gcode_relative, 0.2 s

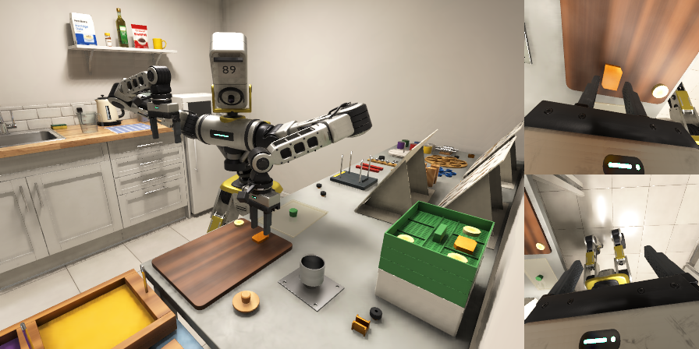R 281 -111 262, 0 0 -100, 0 -100 0, 110. L 314 316 52, -1 0 -100, -21 -98 0, 42. Base. Camera 915 715 486, -78 -51 -35, -55 84 0

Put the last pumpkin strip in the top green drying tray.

T2 G91 G1 X-0.2 Y-0.4 Z-12.2
